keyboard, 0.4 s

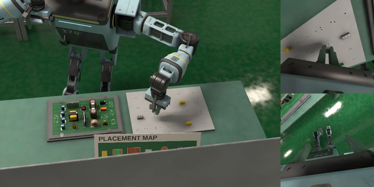R -409 1118 1334, 0 100 0, -98 0 19, 110. L 151 1344 1033, 1 100 0, -83 0 55, 11. Base. Camera 2267, 4 76 65, 100 -6 0

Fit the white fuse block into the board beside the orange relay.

L> a111 f1 w10 q22 x10
